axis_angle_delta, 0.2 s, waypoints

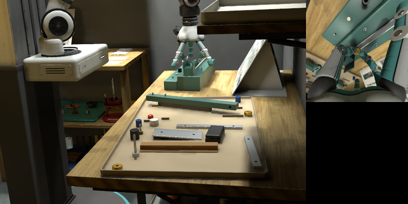R 503 228 98, 1 0 -100, 99 -15 1, 80, tips 0 -13 147, 110 -36 131, 9 11 146, -68 95 129, -112 -36 130. Base. Camera 764 -1410 438, -24 93 -29, 97 24 -6

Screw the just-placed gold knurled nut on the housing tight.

position: 0.0 0.0 -0.1; rotation: 0.01 0.00 -1.00 56.3; gripper: 8.3; thumb: 0.0 -0.1 0.1; index: 0.1 0.0 0.1; middle: -0.1 0.4 0.2; ring: 0.0 0.0 0.0; little: -0.1 0.0 -0.1
base: 0.0 0.0 0.0
